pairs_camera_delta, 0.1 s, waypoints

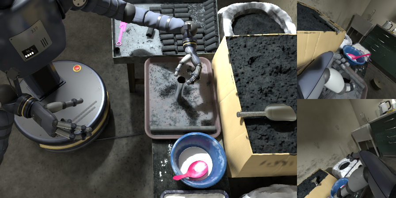R -185 48 744, 90 -5 43, 34 70 -62, 96, tips 15 -12 123, 24 105 124, 6 106 125, -10 40 66, -21 39 60. L 147 -91 1119, -57 82 0, -79 -55 28, 48, tips 15 -16 125, 24 -78 125, 6 -79 126, -10 -41 61, -21 -39 57. Camera 1115, 1 -47 -88

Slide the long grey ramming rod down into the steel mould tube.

R: position x=+0 y=+0 z=+0 thumb thumb_x=+0 thumb_y=+0 thumb_z=+0 index index_x=+0 index_y=+0 index_z=+0 middle middle_x=+0 middle_y=+0 middle_z=+0 ring ring_x=+0 ring_y=+0 ring_z=+0 little little_x=+0 little_y=+0 little_z=+0 | L: position x=+0 y=-5 z=-10 thumb thumb_x=+0 thumb_y=+0 thumb_z=+0 middle middle_x=+0 middle_y=+0 middle_z=+0 ring ring_x=+0 ring_y=+0 ring_z=+3 little little_x=+1 little_y=+0 little_z=+0
